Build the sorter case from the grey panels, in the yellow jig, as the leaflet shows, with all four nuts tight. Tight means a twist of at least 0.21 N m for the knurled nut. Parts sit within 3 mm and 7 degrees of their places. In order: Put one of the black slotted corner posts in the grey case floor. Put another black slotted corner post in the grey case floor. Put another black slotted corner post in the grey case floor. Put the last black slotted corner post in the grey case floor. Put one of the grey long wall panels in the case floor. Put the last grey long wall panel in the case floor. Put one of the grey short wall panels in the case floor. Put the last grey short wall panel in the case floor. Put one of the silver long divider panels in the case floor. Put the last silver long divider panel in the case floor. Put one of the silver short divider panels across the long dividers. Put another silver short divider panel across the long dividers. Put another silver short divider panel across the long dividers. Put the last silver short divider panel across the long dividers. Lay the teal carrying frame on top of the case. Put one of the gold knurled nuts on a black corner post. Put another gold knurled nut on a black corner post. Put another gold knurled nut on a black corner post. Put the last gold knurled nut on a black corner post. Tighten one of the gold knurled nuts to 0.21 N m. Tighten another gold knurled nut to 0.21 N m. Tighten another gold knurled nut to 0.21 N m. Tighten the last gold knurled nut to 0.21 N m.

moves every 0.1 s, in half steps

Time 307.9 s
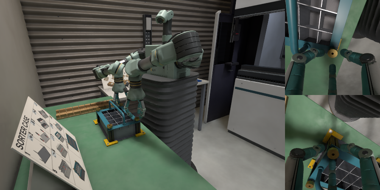C519 R461595491500600501549501413042t500471646i525515647m475514646e420550543 L491590437500600500529500596042t500529647i526486646m475486647e541505396

Rm500501501 L501532502
hold
hold
hold
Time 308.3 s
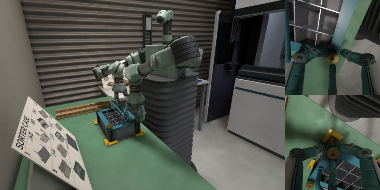C519 R461595491500600501549501413043t500470646i525515647m474515647e420550543 L491595437500600500527500596042t500529647i526486646m475486647e540508396

hold
hold
hold
R502498499
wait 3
R501498502500496500500 L502496503498496501500
